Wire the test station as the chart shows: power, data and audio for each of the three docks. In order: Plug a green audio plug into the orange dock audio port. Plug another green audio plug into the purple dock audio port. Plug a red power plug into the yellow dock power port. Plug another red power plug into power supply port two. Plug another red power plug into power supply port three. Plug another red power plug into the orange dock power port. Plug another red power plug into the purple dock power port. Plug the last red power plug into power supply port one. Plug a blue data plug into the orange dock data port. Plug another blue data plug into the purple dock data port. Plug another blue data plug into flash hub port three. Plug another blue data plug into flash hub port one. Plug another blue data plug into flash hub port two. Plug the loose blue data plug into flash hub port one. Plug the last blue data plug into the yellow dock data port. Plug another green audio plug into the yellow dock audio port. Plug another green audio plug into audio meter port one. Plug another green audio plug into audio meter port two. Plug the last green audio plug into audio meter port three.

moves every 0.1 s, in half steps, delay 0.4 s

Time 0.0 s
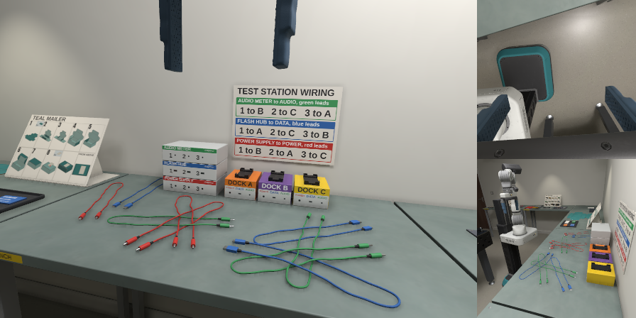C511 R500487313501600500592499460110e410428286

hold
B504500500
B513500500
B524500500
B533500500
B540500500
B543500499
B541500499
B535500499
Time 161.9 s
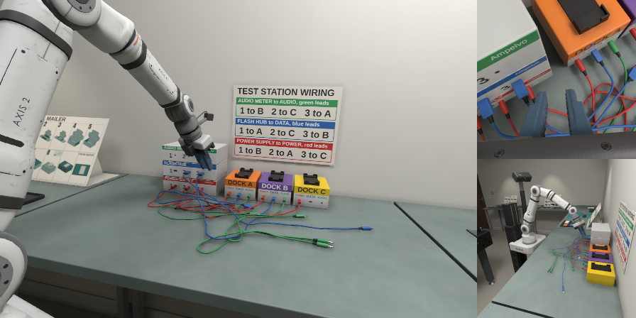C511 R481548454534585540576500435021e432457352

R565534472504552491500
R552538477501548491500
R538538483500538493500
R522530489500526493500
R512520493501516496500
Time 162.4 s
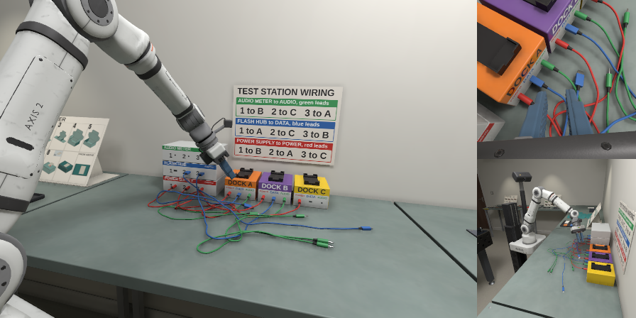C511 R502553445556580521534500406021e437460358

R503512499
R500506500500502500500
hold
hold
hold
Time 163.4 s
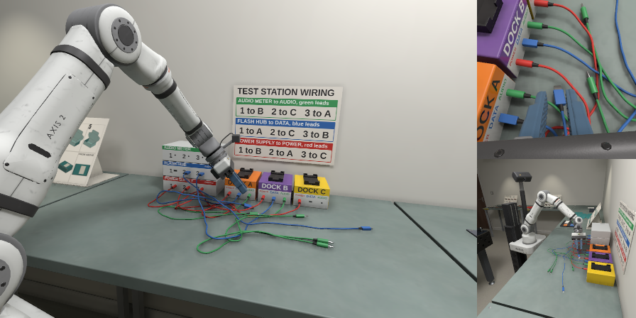C511 R511563441564577502503500400021e442467368

R516540498509488530500
R516538501508488527500
R513532502508490524500
R502520501505494518500
R489512498503496509500
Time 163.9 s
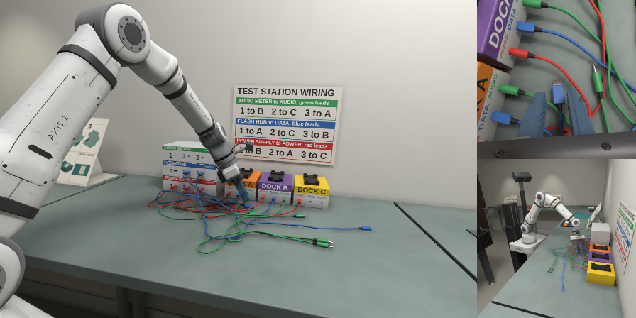C511 R513570440546588511509508401024e447468366

R486506495
R489504498499500502500
hold
hold
hold
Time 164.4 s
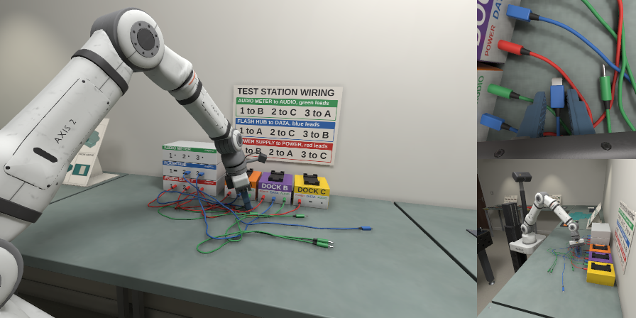C511 R514576440530594518514515402024e453470365

R498500499500500500476
hold
R500500500
hold
hold
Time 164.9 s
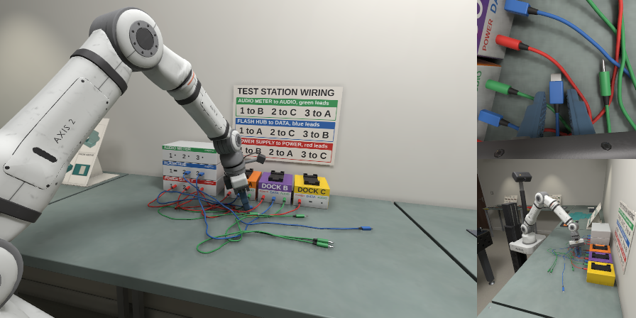C511 R513577440530594518514514402024e452470365

hold
hold
hold
R509492501
R521482502
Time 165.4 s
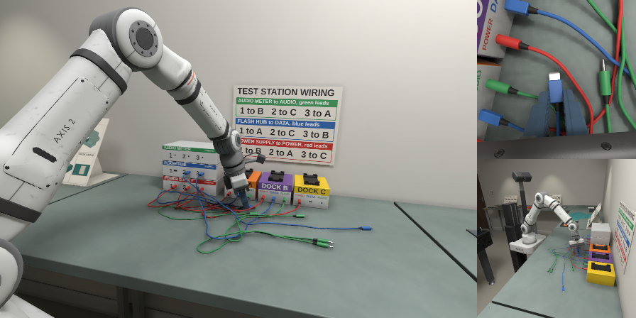C511 R513577440530594518514514402015e452470365

R533462505500498500500
R539440507500496500500
R536416508498490499500
R532400507498482499500
R518394505498476499500
R504394508498472496500
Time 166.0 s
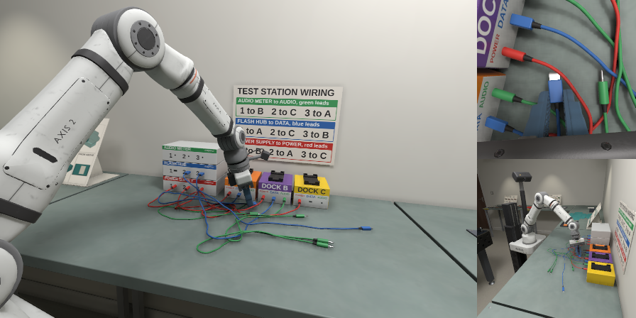C511 R517572441529594518514514402015e454470364

R483398510498472496500
R461410515497470498500
R432440519497470498500
R407472524497470498500
R397492524498470496500
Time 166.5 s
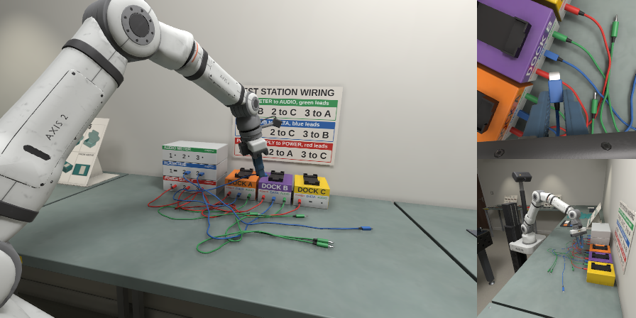C511 R524546443527594521532512406015e453466359

R395500523499470497500
R393504522498470499500
R394506525497470498500
R394508525498470496500
R395512523499470497500
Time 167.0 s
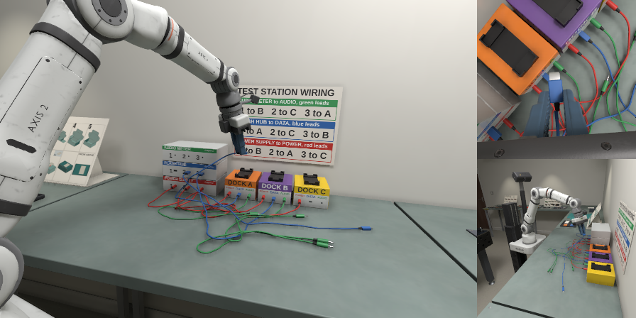C511 R504532448524594526557508418015e443460354

R395516523499470497500
R398524522499470497500
R399534524499470497500
R405542522499470497500
R418554524499470497500
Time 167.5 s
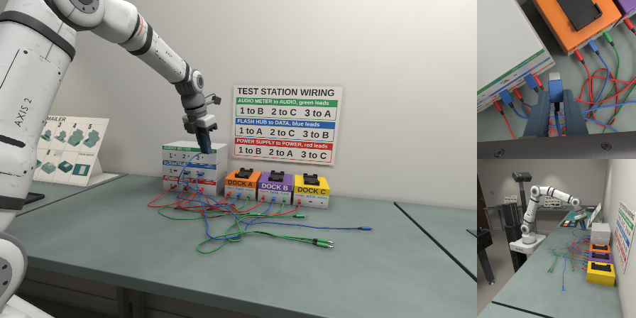C511 R475534455519593531578504438015e432457352

R434562526501472498500
R457560521501476498500
R476554518500482500500
R491538513500488500500
R499524509
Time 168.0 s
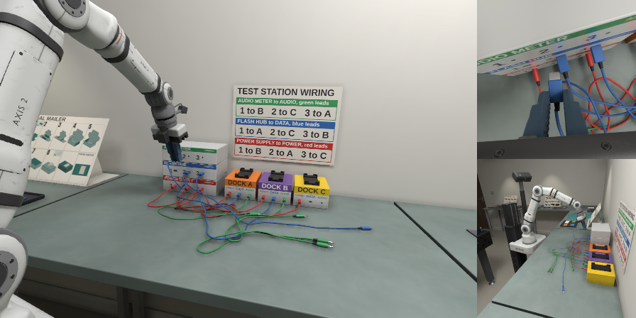C511 R449545461513593534592501462015e425457355

hold
R500502500
hold
hold
R502498501
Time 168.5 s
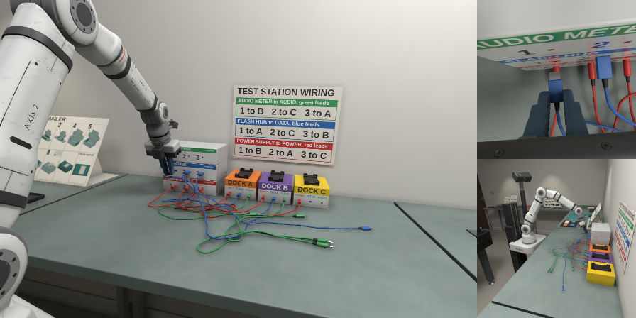C511 R442557466509593536597500476015e425461362

R504498505
R504500508
R504500508
R503498507
R503498507
R503500509
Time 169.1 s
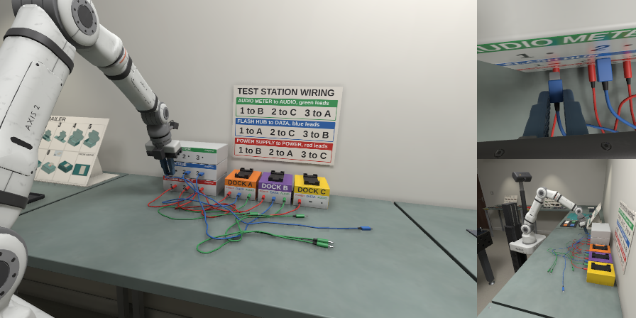C511 R443557467509593536597500476015e425461363

R503500509
R502500508
R502500511
R504500512
R504502515
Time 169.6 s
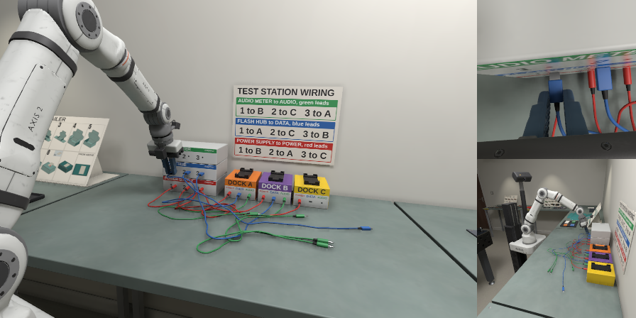C511 R444557469509593536597500476015e425462364

R506502519
R506502523
R506502526
R508500524
R505500521
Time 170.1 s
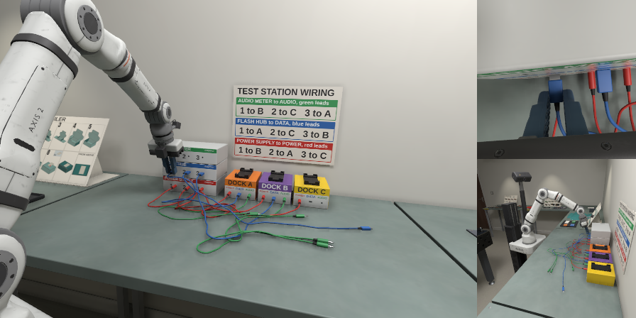C511 R444557470509593534597500476015e426463366

R505502521506500499500
R505502518
R504502515
R503502509
R503502507
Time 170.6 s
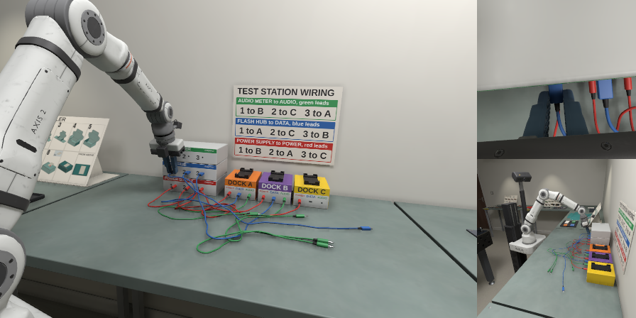C511 R444557471508594533597500476015e426464368

R501500506
hold
R502500504
hold
hold
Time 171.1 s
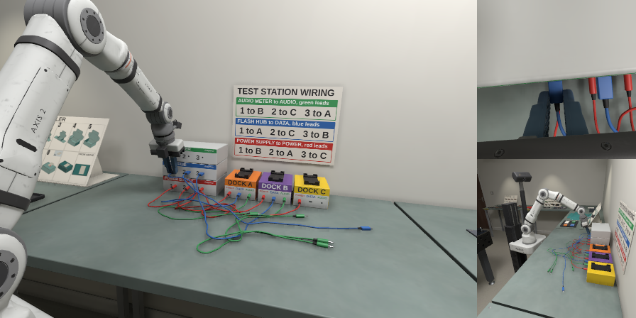C511 R444557471509593535597500476015e426464367

R500500500500500500500
hold
hold
hold
R500500500500500500511
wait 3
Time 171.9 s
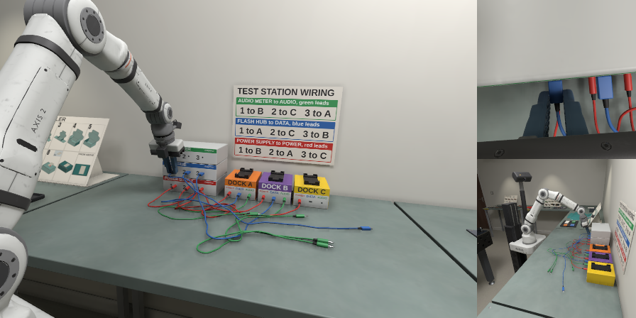C511 R444557471509593535597500476015e426464366

R500500500
hold
R500496500
R502486497
R511474488503500499500
R528464476503502499500
R551462464500506500500
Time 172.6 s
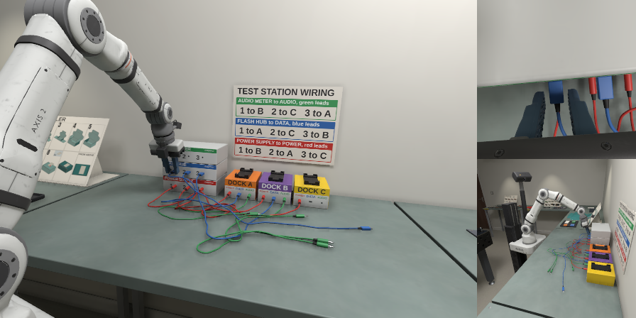C511 R444557471509593535597500476026e426464366

R574470458500510500500
R590482457500514500500
R596492459501518498500
R598498463501522498500
R598500463501522498500
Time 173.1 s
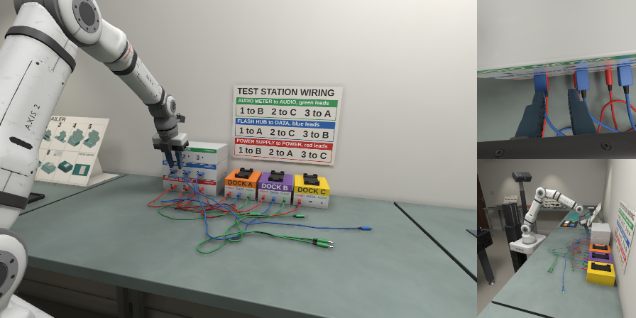C511 R450550467510593536597500474026e427460360

R601500462501522498500
R601500462501524498500
R598502463501524498500
R598502463501524498500
R600500464501524498500
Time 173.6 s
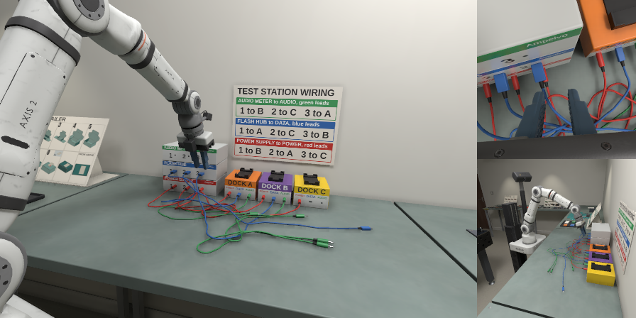C511 R476548455516592535591500458026e434458354

R600500464501524498500
R598502463501522498500
R598502463501522498500
R601504462501524498500
R600504464499524497500
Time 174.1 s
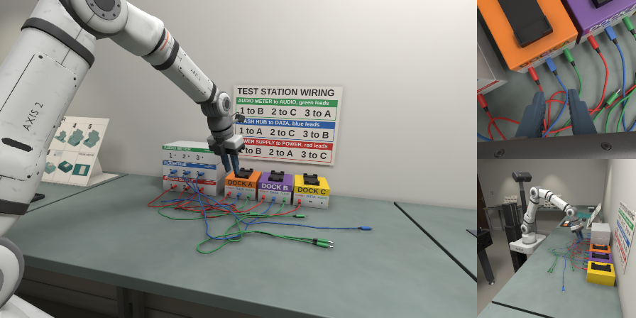C511 R504548445524592532579500439026e443460353

R600504464501524496500
R598504463502522497500
R598506463501522498500
R600508464501524498500
R600512464499524497500
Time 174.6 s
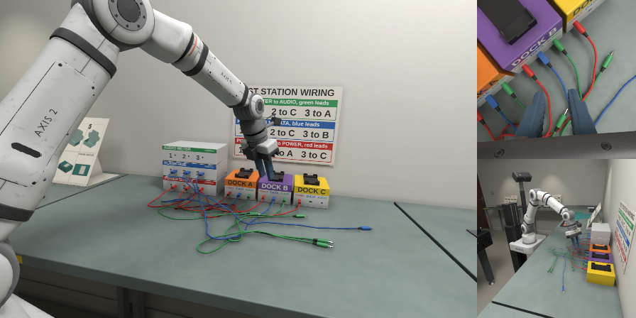C511 R531549435531591527564500423026e454464354

R598514463499522497500
R598514463501522496500
R598516463502524497500
R595520463501524498500
R591524465499522497500
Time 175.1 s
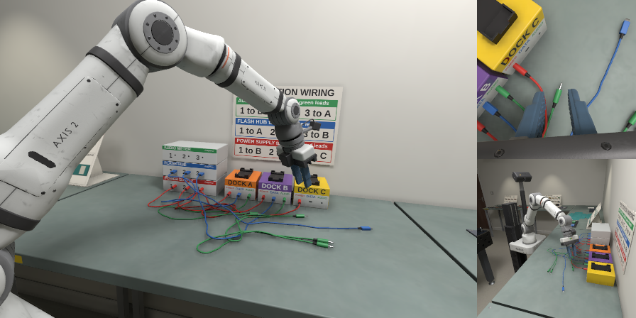C511 R558551424538590520546500411026e467472355

R581526470499520497500
R565526476499516497500
R546524483499512497500
R526520491501508498500
R512514496501504498500
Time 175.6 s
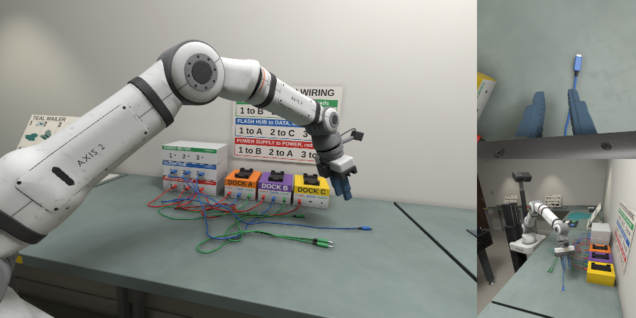C511 R584557414543590511526500403026e483485357

hold
hold
hold
R496508499500504500500
R494520498500506500500
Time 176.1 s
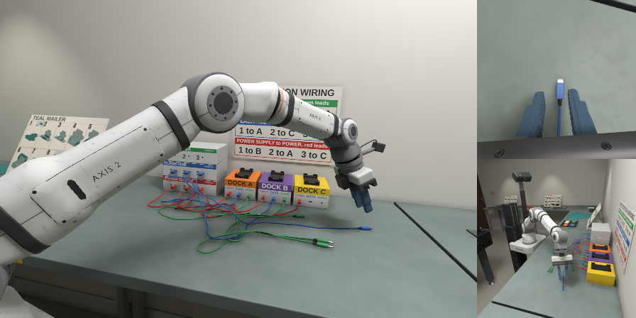C511 R595563410545589507516500401026e490495358

R495536497501510498500
R501548496499512497500
R507548497499510497500
R512540501500506500500
R513526499
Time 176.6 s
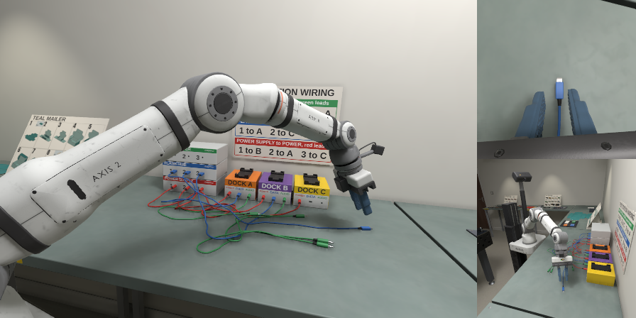C511 R595565410545589506514500401026e490495358

R510516500
hold
R502500501
R500498500501500498474
R500500500
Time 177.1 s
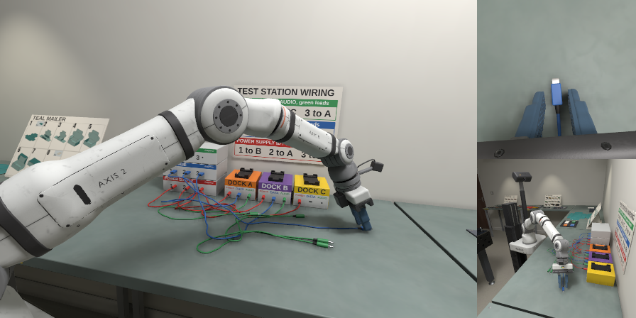C511 R597576409546589503506500400026e493501360

R500498500500500500500
R500500500
hold
hold
hold
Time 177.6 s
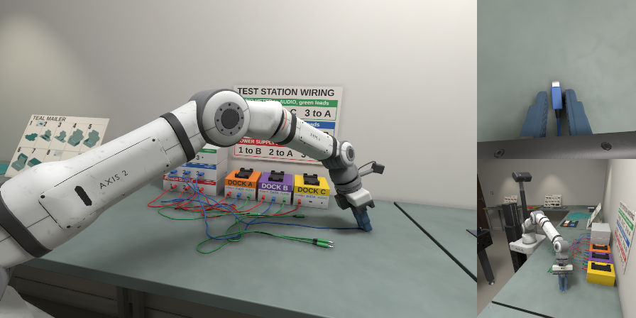C511 R597577409547588503506500400015e493501360

hold
R500490500
R500476500
R496454502500496500500
R492436504500490500500
R481422514500478500500
R469420525500466500500
R453430538500454500500
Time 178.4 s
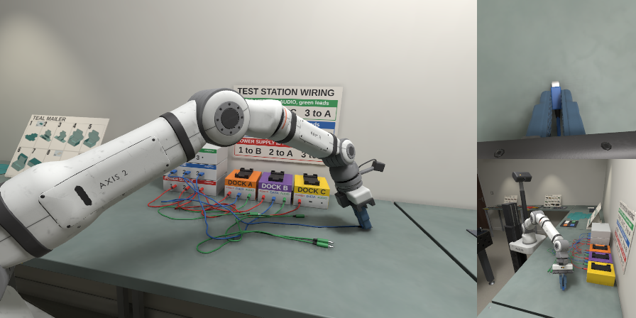C511 R597575410546589503506500400011e493501360

R439450548502444501500
R430474554502438501500
R425496558499436502500
R426518556499436502500
R432538553502438501500
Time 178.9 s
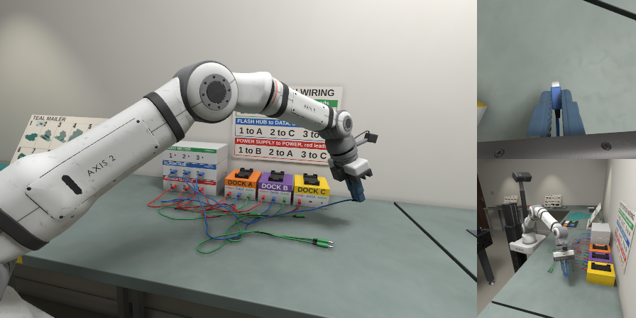C511 R591556415545588514531500405011e486489357

R448556544502440501500
R463566540502442501500
R479562531502450501500
R493550522500460500500
R498534513500476500500
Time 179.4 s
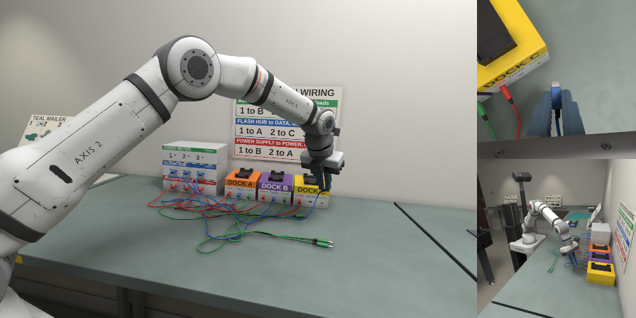C511 R571556430529589536579500438011e480482357

R500522507500488500500
R499508502
hold
hold
hold
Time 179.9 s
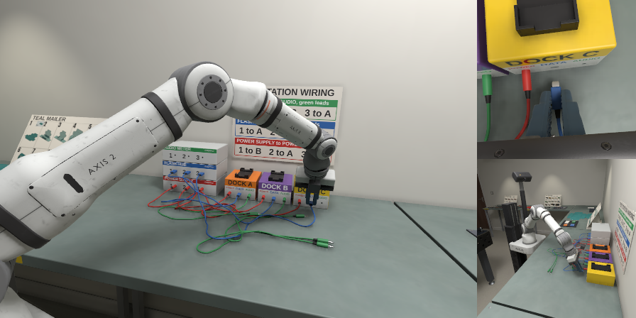C511 R566571438512589545597500475011e486491361

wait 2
R503500502
R504498505
R504500508
R503500509
R503500509
R502498508
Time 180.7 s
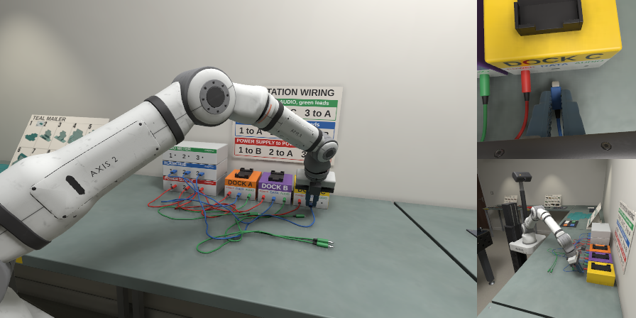C511 R566572438511589545597500477011e486493361

R502498508
R502498508
R502500508
R502500508
R502500511
